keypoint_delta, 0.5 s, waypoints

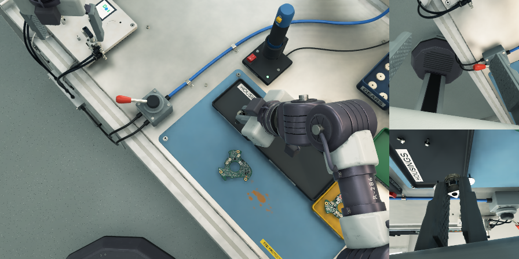R 107 813 303, -36 85 38, -57 12 -81, 14. L -243 665 419, 0 100 0, 100 0 -3, 104. Camera 862, 0 95 31, 100 0 0

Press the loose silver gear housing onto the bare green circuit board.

R502484476485523421525519437 L500500500
